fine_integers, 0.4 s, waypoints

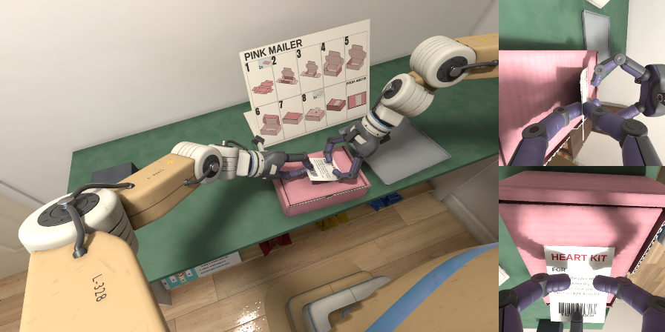R 398 -32 89, 3 46 -89, -100 6 0, 22, tips 0 -20 130, 0 19 131. L 406 36 111, -4 -87 -49, -2 -49 87, 0, tips 0 7 146, 0 -5 146. Base. Camera 128 240 610, 55 -11 -83, -30 -95 -7
39761,-3179,8863,-18866,20034,4648,2250,0,-1981,12988,0,1929,13064,40571,3627,11125,20861,-503,-332,0,0,689,14555,0,-466,14601,0,0,0

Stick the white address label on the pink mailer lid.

39689,-3207,8130,-18921,19933,4610,2215,0,-2025,12930,0,1942,13026,40581,3620,11134,20869,-497,-331,0,0,-486,13985,0,1347,13630,14,-71,1
